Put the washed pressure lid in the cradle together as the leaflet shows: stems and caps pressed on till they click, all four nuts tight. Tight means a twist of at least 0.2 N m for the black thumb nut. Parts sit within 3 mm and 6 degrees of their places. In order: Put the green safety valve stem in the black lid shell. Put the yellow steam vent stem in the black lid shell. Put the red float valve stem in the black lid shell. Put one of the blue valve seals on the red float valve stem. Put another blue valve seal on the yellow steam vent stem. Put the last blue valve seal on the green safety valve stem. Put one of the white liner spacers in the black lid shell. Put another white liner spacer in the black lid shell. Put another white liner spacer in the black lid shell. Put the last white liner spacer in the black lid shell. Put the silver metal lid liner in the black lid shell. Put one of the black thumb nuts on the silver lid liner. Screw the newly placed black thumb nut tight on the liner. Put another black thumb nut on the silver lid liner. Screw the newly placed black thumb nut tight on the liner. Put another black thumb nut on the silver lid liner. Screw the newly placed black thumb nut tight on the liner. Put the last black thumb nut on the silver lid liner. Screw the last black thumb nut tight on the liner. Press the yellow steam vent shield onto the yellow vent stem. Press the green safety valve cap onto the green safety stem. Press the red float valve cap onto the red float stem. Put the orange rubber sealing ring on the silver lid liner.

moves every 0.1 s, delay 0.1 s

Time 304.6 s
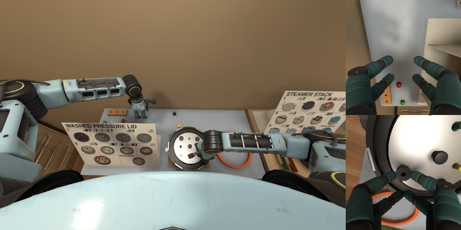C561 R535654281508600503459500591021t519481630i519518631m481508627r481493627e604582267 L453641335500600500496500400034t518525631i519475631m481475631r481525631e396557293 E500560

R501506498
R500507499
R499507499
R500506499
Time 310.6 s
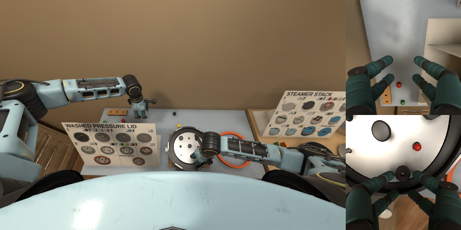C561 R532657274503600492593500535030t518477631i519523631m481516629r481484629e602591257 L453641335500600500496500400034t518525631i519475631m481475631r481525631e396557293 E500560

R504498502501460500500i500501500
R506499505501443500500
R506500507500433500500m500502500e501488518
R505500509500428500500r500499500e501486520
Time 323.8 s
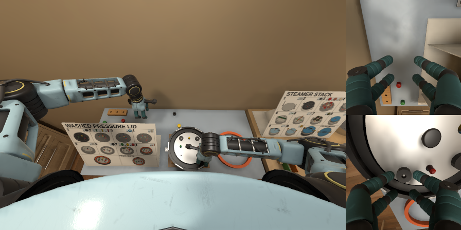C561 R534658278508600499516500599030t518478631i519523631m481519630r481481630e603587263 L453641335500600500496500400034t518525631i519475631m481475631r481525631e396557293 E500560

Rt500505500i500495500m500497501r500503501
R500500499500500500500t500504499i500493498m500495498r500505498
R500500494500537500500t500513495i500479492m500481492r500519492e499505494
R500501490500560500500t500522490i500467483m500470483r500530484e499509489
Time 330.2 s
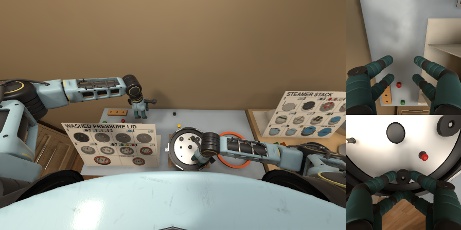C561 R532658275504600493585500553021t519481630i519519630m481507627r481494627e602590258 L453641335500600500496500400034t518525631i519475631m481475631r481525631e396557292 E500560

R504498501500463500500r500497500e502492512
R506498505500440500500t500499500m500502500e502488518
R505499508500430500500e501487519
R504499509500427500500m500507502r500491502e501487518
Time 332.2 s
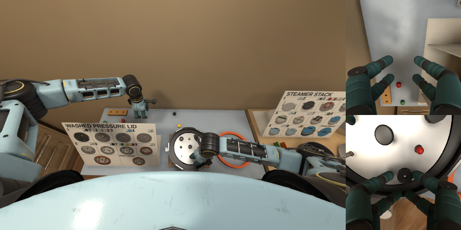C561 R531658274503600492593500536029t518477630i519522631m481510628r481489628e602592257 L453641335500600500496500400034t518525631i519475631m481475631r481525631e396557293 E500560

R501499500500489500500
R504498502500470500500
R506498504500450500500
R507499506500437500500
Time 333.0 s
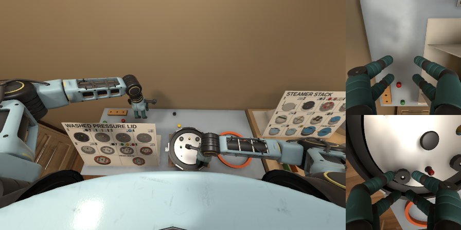C561 R534658278508600499517500599027t518479630i519522630m481511628r481488628e603587263 L453641335500600500496500400034t518525631i519475631m481475631r481525631e396557293 E500560

R500501505t500504501i500497501m500503503r500497503
R501501500500499500500t500499500i500496501
R501500494500537500500t500507497i500492497m500491496r500509496
R501500491500560500500t500514494i500482492m500481491r500519491
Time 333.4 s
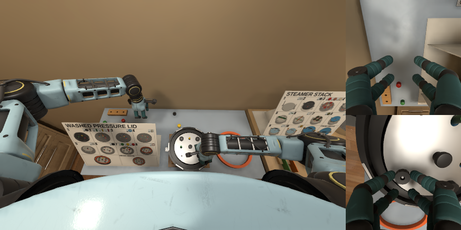C561 R534658279508600501481500598023t519479632i519518632m481515631r481484631e603585267 L453641335500600500496500400034t518525631i519475631m481475631r481525631e396557293 E500560

R499500489500570500500t500519492i500475487m500475487r500525487e499511484
R497500489500573500500t500521491i500471484m500478487r500522487e499511484
R495500489500571500500t500510496i500485494m500490495r500510495e499511484
R494499490500567500500t500499500i500501500m500502501r500498501e498511484
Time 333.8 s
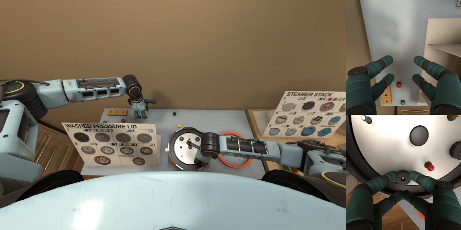C561 R533658276506600495559500581017t519483630i519517630m481505627r481494627e603588261 L453641335500600500496500400034t518525631i519475631m481475631r481525631e396557292 E500560

R495498493500542500500t500496500i500502500m500504501r500496501
R500498497500501500500t500494501i500503500m500506501r500494501
R504498501500463500500t500495501i500503500m500506501r500494501
R506499505500440500500t500499500m500504500r500496500
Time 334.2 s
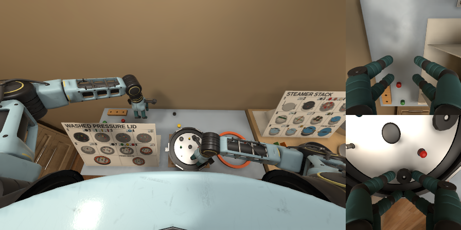C561 R532658275504600493583500555027t519478631i519522631m481510628r481490628e602591258 L453641335500600500496500400034t518525631i519475631m481475631r481525631e396557293 E500560

R506499508500431500500m500504500r500496500e501487518
R505499509500428500500t499500500m500508501r500493501e501486519
R503500509500429500500t500504501i500495500m500504503r500496503e501486518
R500501509500433500500e499489517
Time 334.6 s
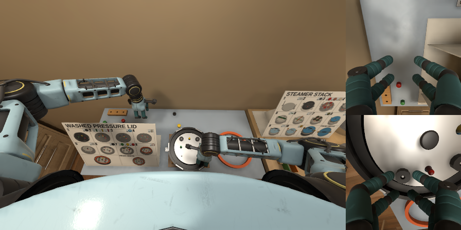C561 R534658278508600499517500599029t518478631i519523631m481516629r481484629e603587263 L453641335500600500496500400034t518525631i519475631m481475631r481525631e396557293 E500560

R499501506500459500500t500499500i500495500m500499502r500501502
R500500500500500500500t500502499i500499500m500500501r500500501
R501500494500537500500t500510497i500489496m500490496r500510496
R500500490500560500500t500520493i500476489m500476488r500524488
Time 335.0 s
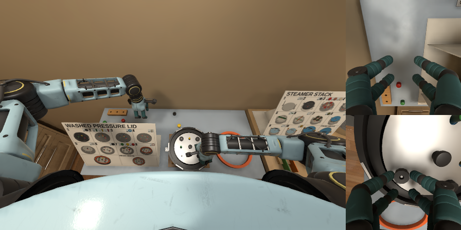C561 R534658279508600501481500598023t518479631i519518631m481517631r481483631e603584267 L453641335500600500496500400034t518525631i519475631m481475631r481525631e396557293 E500560

R498500489500570500500t500526487i500466479m500467479r500533479
R495500489500573500500t500525488i500466480m500476484r500524484e498512484
R493500491500571500500t500512495i500482492m500489494r500511494e498510485
R492499492500566500500t500499501i500499500m500502501r500498501e498509486
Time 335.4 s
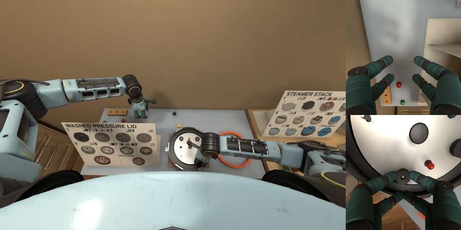C561 R533658276506600495559500581018t518482630i519517630m481505626r481495626e602589261 L453641335500600500496500400034t518525631i519475631m481475631r481525631e396557293 E500560

Rt500497501i500502500m500504501r500496501
R499498498500501500500t500495501i500503500m500505501r500495501
R503498502500463500500t500495500i500503500m500505501r500495501
R506498506500440500500t500498500
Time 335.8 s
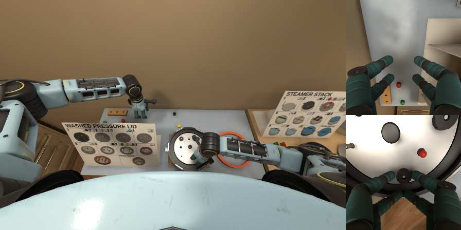C561 R532658275504600493584500555027t518478631i519521631m481509627r481490627e602591258 L453641335500600500496500400034t518525631i519475631m481475631r481525631e396557293 E500560

R506499508500430500500m500502500r500498500
R505499509500427500500m500504501r500496501e502486519
R503500509500429500500t501505500i500495500m500505503r500495503e501486519
R501500509500434500500e500487517
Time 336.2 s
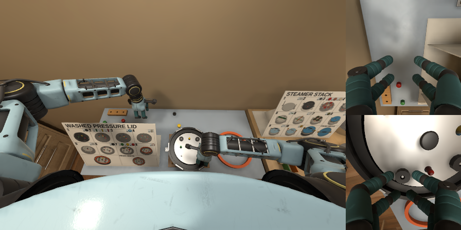C561 R534658278508600499516500599029t518477631i519522631m481513628r481486628e603587263 L453641335500600500496500400034t518525631i519475631m481475631r481525631e396557293 E500560

R500501507500449500500t500505500m500503502e500491512
R500501505500470500500t500506498i500493497m500494498r500506498
Rt500513495i500481492m500481492r500519492
R501500501t500519491i500473486m500473486r500526486
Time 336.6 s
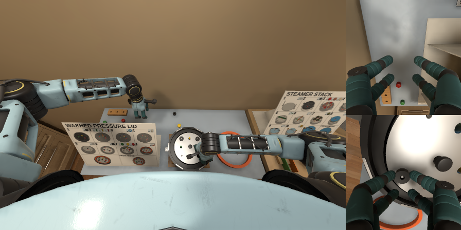C561 R534658280507600503462500592021t519480631i519517630m481513630r481486629e603584268 L453641335500600500496500400034t518525631i519475631m481475631r481525631e396557293 E500560

Rt499517492i500476488m500481490r500518490
Rt499517494i500477490m500487494r500513494
Rt499515495i500478491m500488495r500511495
R502499498501511500500t500521491i500469484m500480488r500520489
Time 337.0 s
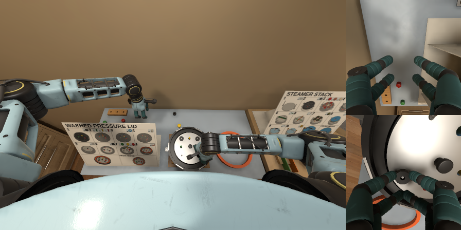C561 R534658280507600503460500592018t519482630i519516630m481505627r481494627e603584268 L453641335500600500496500400034t518525631i519475631m481475631r481525631e396557293 E500560

R503500495500530500500t500524489i500467481m500477485r500523486
R503500492500550500500
R502500489500564499500t500522490i500469483m500479487r500521487
R500500488500572499500t500520491i500470484m500481488r500519488e499511485
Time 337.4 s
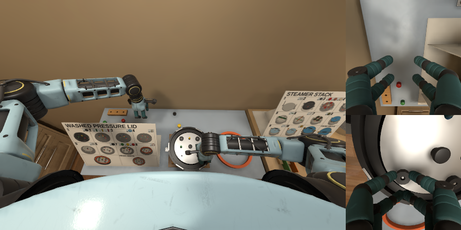C561 R534658279508600500497500600017t519483630i519516630m481505627r481495627e603585265 L453641335500600500496500400034t518525631i519475631m481475631r481525631e396557293 E500560

R497500488500574500500t500519492i500471485m500482489r500518489e499511485
R496500489500573500500t500510497i500485494m500490495r500510495e499510484
R494500490500568500500t499500500i500500499m500499500r500501500
Rt500498500i500502500m500502500r500498500
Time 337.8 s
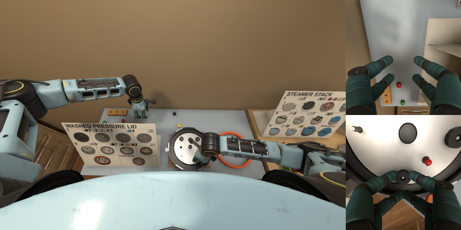C561 R533658275505600494574500568018t519483630i519517631m481505627r481494627e602589260 L453641335500600500496500400034t518525631i519475631m481475631r481525631e396557292 E500560

R500499497500502500500t500496500i500503500m500504500r500496500
R504499501500465500500t500494500i500504500m500511501r500490501
R506499504500441500500i500504500m500512502r500488502
R506499507500431500500t500498500i500503500m500511502r500489502e501488519
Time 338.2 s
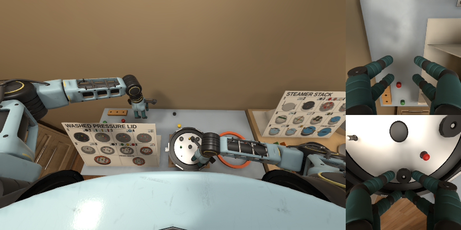C561 R533658275505600494573500569028t519477630i519522631m481513628r481487628e602590258 L453641335500600500496500400034t518525631i519475631m481475631r481525631e396557293 E500560

R504499509500428500500i500501500m500508502r500492502e501486520
R503500510500429499500t500504501i500496500m500499502r500501502e500487519
R501501509500434499500m500498501r500502501e499488516
Rt500504500i500496500m500496500r500503500
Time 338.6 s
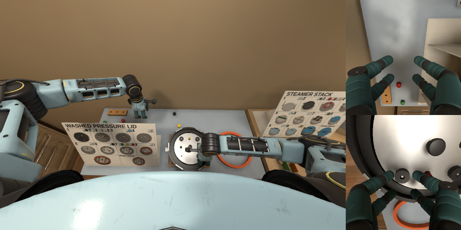C561 R534658279508600501496500600028t519478631i519522631m481520631r481480631e603586265 L453641335500600500496500400034t518525631i519475631m481475631r481525631e396557293 E500560

R500501499500500500500t500499500i500496500m500497500r500503500
R500501494500537500500i500496500
R500501491500560500500t500505499i500496499m500496499r500504499
R498500489500569500500t500514496i500485494m500484494r500515494e500512485
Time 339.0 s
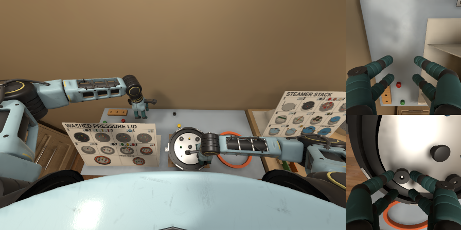C561 R534658279508600500498500600024t519478631i519518631m481516631r481484631e603586266 L453641335500600500496500400034t518525631i519475631m481475631r481525631e396557293 E500560

R496499489500573500500t500523491i500472486m500472485r500527486e500511484
R495499490500571500500t500510496i500486494m500489495r500511495e499511484
R493499491500567500500t500496501i500501501m500510504r500490504e498510484
R495499494500541500500t500493501i500503500m500513504r500488504e499506490
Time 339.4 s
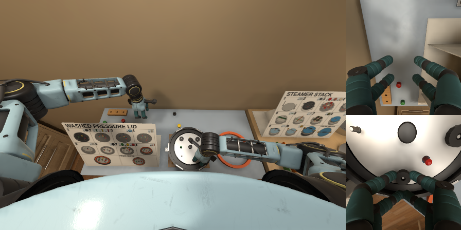C561 R533658275506600493575500567019t519482630i519517630m481506627r481493627e602590260 L453641335500600500496500400034t518525631i519475631m481475631r481525631e396557293 E500560

R500498497500500500500t500493501i500504500m500513503r500487503
R504498501500463500500t500496500r500492501
R506499505500440500500t500499500
R505499508500431501500i500501500m500503500r500497500
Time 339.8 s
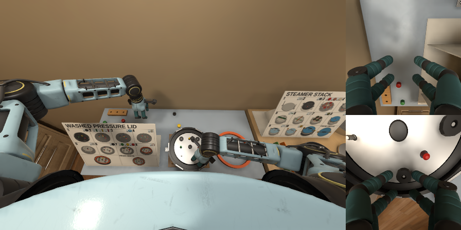C561 R533658275505600493579500562030t519475631i519522631m481518631r481481630e602590259 L453641335500600500496500400034t518525631i519475631m481475631r481525631e396557293 E500560

R504500510500427500500t500501500i500502500m500504500r500497500e502487519
R502500509500429500500t500505500i500496501m500497501r500503501e501487519
R501501509500433500500t500505500e500488518
R500501504500459500500t500505500i500495500
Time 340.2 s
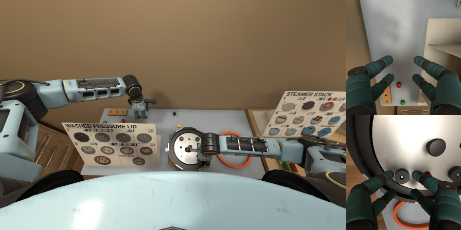C561 R534658279508600500496500600027t519478631i519521631m481520631r481480631e603586264 L453641335500600500496500400034t518525631i519475631m481475631r481525631e396557293 E500560

R500500499500500500500t500503499i500496499m500497499r500503499
R500500494500537500500t499510496i500485494m500485494r500514494
R500500490500560500500t499519492i500472486m500473486r500527487
R498500489500570500500t500525488i500466479m500469480r500531481e499511485
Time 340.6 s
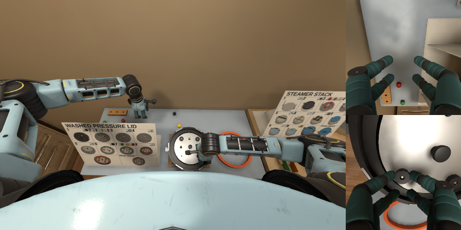C561 R534658279508600500498500600020t518481631i519517631m481510629r481490628e603585266 L453641335500600500496500400034t518525631i519475631m481475631r481525631e396557293 E500560

R496499489500573500500m500479486r500522486e499510484
R494499490500571500500t500512496i500482492m500489494r500511494e498510484
R493499491500566500500t500499500i500500501m500501500r500499500e498510484
Rt500497501i500502500m500503501r500497501
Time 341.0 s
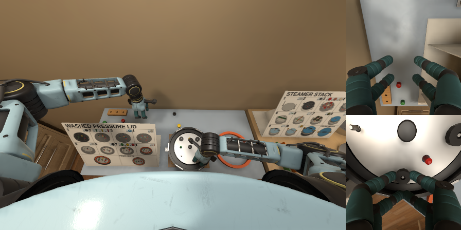C561 R533658275505600494574500567020t518482630i519517631m481505626r481494626e602590260 L453641335500600500496500400034t518525631i519475631m481475631r481525631e396557293 E500560

R499498498500501500500t500495501i500503500m500504501r500495501
R503498502500463500500t500495500i500503499m500504500r500496500
R505498505500440500500t500499500m500503500
R505498508500430500500
